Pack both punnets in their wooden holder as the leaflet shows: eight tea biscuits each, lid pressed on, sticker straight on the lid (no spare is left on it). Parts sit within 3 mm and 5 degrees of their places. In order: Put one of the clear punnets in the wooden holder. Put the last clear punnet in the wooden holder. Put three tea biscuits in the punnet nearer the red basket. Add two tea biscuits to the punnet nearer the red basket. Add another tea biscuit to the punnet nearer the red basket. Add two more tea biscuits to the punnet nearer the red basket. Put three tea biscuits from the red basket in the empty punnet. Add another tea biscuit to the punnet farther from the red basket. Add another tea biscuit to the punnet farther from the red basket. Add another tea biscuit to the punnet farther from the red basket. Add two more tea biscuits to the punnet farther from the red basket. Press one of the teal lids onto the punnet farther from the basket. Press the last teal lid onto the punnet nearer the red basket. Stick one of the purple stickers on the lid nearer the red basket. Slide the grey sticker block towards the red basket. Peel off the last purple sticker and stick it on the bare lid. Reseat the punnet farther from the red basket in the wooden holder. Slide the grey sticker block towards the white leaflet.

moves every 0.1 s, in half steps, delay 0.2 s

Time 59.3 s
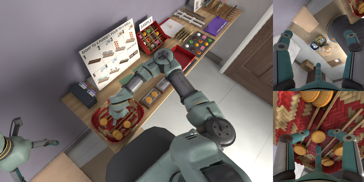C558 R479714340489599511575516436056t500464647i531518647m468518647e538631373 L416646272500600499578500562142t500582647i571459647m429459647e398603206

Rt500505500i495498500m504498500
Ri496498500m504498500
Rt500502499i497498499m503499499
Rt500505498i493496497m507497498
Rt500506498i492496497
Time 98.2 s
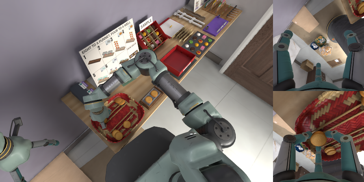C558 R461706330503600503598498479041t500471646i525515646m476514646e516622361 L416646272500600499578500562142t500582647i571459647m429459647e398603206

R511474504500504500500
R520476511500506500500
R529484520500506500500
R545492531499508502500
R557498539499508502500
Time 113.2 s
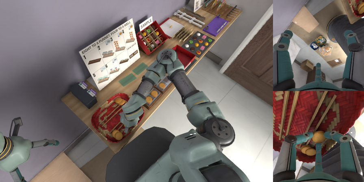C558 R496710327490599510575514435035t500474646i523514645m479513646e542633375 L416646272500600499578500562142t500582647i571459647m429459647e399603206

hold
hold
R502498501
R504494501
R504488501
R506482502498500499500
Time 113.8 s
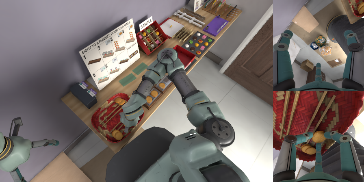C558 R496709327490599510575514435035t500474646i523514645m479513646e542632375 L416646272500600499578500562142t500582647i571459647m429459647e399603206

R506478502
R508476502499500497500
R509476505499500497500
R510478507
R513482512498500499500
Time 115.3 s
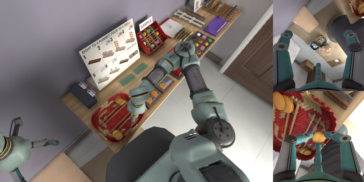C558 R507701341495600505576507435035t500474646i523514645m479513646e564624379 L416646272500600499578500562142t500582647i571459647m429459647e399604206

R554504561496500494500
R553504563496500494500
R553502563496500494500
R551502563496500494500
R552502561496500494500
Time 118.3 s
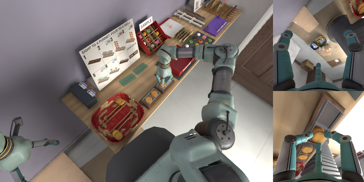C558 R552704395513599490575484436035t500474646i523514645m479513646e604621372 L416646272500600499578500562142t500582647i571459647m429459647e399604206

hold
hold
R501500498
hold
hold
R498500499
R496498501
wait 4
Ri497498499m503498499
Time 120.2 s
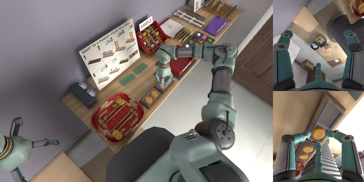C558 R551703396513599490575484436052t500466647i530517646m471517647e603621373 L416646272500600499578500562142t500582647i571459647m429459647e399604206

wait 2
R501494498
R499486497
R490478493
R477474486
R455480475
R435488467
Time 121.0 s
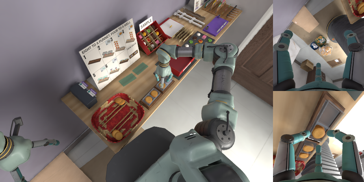C558 R550701395513599490575484436054t500465647i530518646m470518647e603620373 L416646272500600499578500562142t500582647i571459647m429459647e399604206

R416494454499500502500
R401498447
R389498441
R383498439
R381498439501500503500
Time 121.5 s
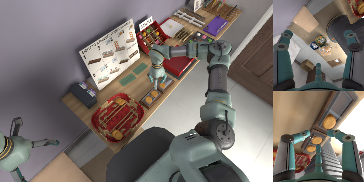C558 R536699388512599490575484436054t500465647i530518646m470518647e591619376 L416646272500600499578500562142t500582647i571459647m429459647e399604206

R381498439
R383500439e386496508
R383498439
R385500440
R387500441501500503500
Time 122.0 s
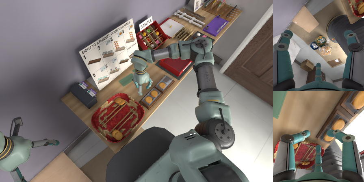C558 R512698376512599491575485436054t500465647i530518646m470518647e570618378 L416646272500600499578500562142t500582647i571459647m429459647e399603206

R398500446
R410500452
R431506461
R450514471
R468528481
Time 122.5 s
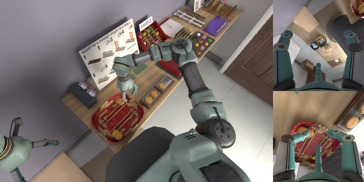C558 R491698366511599491575486435054t500465647i530518646m470518647e550619376 L415646272500600499578500562142t500582647i571459647m429459647e398603206

R482536490
R493538496
R501532498
R503522499
hold
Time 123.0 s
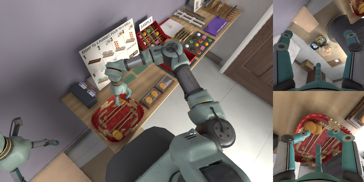C558 R485703363511599491575486435054t500465647i530518646m470518647e545624375 L416646272500600499578500562142t500582647i571459647m429459647e398603206

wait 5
R504502501
hold
hold
R503506499
R503512499
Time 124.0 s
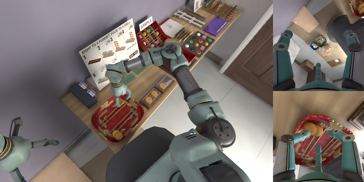C558 R485705363511599491575486435054t500465647i530518646m470518647e545625375 L416646272500600499578500562142t500582647i571459647m429459647e399603206

R503518499
R500522500
R501520498
R501518498
R503514499
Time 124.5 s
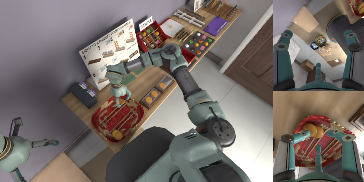C558 R485708363511599491575486435054t500465647i530518646m470518647e545626375 L416646272500600499578500562142t500582647i571459647m429459647e399603206

R504512499
R505512497
R505510497
hold
R503504499
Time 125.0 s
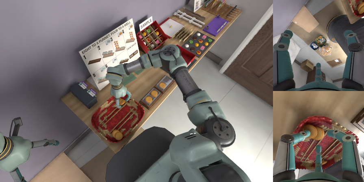C558 R485710363511599491575486435054t500465647i530518646m470518647e544628375 L416646272500600499578500562142t500582647i571459647m429459647e399603206

hold
hold
hold
hold
hold
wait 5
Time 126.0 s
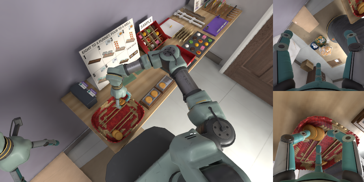C558 R485711363511599491575486435054t500465647i530518646m470518647e544628375 L416646272500600499578500562142t500582647i571459647m429459647e398603206

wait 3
Rt500499499
hold
hold
Rt500500501
hold
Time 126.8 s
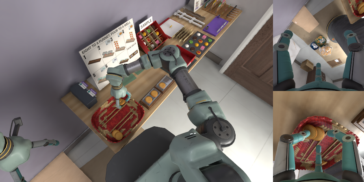C558 R485711363511599491575486435054t500465646i530518646m470518647e544628375 L416646272500600499578500562142t500582647i571459647m429459647e398603206

R503502499
R505504497
R506502496
R507502492
R507500490t500501499
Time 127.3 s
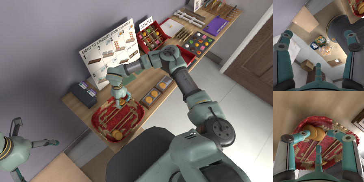C558 R485711362511599491575486435054t500465647i530518646m470518647e544628375 L416646272500600499578500562142t500582647i571459647m429459647e398603206

R508500488
R508498488
R508498488
R508496488
R508498488t500500501
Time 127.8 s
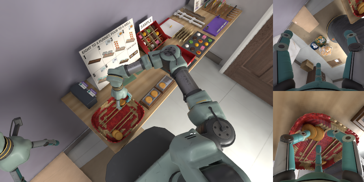C558 R486710361511599491575486435054t500465646i530518646m470518647e545628376 L416646272500600499578500562142t500582647i571459647m429459647e398603206

R507498492
hold
hold
hold
hold
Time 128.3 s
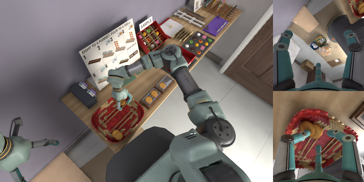C558 R487710359511599492575486435054t500465647i530518646m470518647e546628376 L416646272500600499578500562142t500582647i571459647m429459647e398603206

Rt500500499
hold
R503504499
R501504498
R498504493
R495504490t500500501
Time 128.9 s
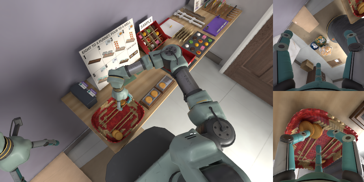C558 R487710359511599491575486435054t500465646i530518646m470518647e546628376 L416646272500600499578500562142t500582647i571459647m429459647e398603206

R492502487
R490502484t500500501
R490504484
R490504484
R492504485
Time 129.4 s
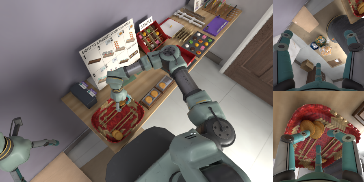C558 R485710357511599492575487435054t500465647i530518646m470518647e544628375 L416646272500600499578500562142t500582647i571459647m429459647e398603206

R492504487
R492502487
R493502489
hold
hold
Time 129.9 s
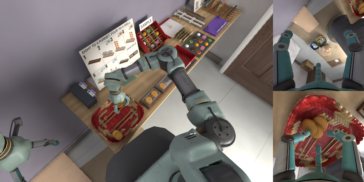C558 R483710354511599491575486435054t500465647i530518646m470518647e541629374 L416646272500600499578500562142t500582647i571459647m429459647e398603206

hold
hold
R503502499
R503500499500498500500
R503498499503494499500
R503492499505488497500
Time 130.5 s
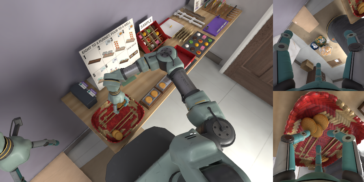C558 R482710354511599491575486435054t500465647i530518646m470518647e541629374 L416646272500600499578500562142t500582647i571459647m429459647e398603206

R503486499508480496500
R504484501510472495500t500506500i496498500m504497500
R506486508513464494500
R510490516515460492500t500506500i496498500m505497500
R512496521516458490500t500505500i496498500m505498500
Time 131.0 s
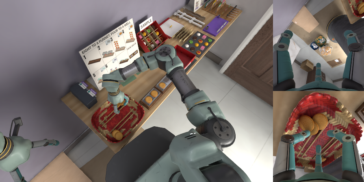C558 R483708354514599497582487444050t500468647i529517646m471516647e537624373 L416646272500600499578500562142t500582647i571459647m429459647e399603206

R513500519515462492500i496498500m504498500
R512502516513470494500i496497500
R509506511508480496500t500503499i497498499m504498499
R506508508505488497500t500500499i499499500m501499500
R505512504
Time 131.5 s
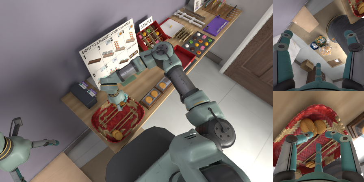C558 R484707358518598509592487463038t500474647i524514646m477514647e534620371 L415646272500600499578500562142t500582647i571459647m429459647e398603206

Rt500499500
hold
hold
hold
R500502500
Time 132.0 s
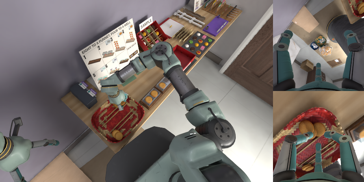C558 R485708359519597513594486468036t500474646i523513646m478513647e534620371 L416646272500600499578500562142t500582647i571459647m429459647e399603206

R497504503
R492506504
R490508505
R492510504
R497512503
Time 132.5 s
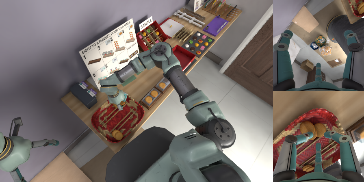C558 R484709359519597512594486468036t500474646i523513646m478513647e533621371 L416646272500600499578500562142t500582647i571459647m429459647e399603206

R502510501
R505508497
R508506494
R511504491
R512502489
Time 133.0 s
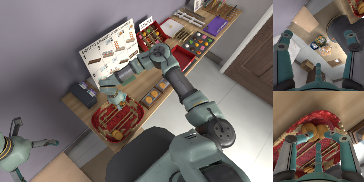C558 R483710359518597513594486468035t500475646i523513646m478513647e532622371 L416646272500600499578500562142t500582647i571459647m429459647e399603206

R512502489t500499501
R511502491
R511502493
R510502495
hold
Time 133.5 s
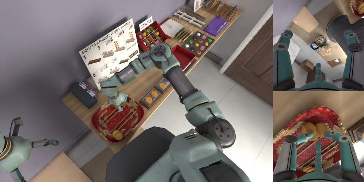C558 R484710358518598513594487468036t500474647i523513646m478513647e533622371 L416646272500600499578500562142t500582647i571459647m429459647e399603206

Rt500501500
hold
hold
hold
hold
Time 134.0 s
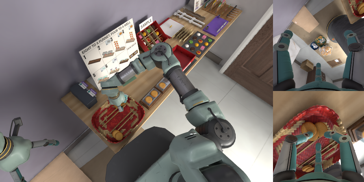C558 R485710357518598513594487468036t500474647i523513646m478513647e533621371 L416646272500600499578500562142t500582647i571459647m429459647e398603206

hold
hold
hold
hold
hold
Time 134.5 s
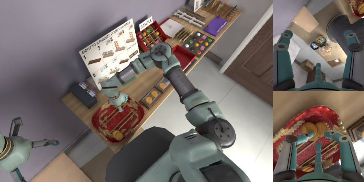C558 R485710357518598513594487468036t500474647i523513646m478513647e533621371 L416646272500600499578500562142t500582647i571459647m429459647e399603206

Rt500500499
hold
hold
hold
Rt500500501
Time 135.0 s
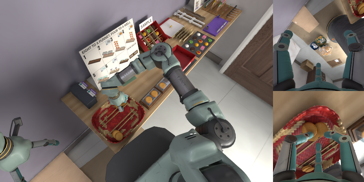C558 R485710357518597513594486468036t500475646i523513646m478513647e533622371 L416646272500600499578500562142t500582647i571459647m429459647e399603206

hold
hold
hold
hold
hold
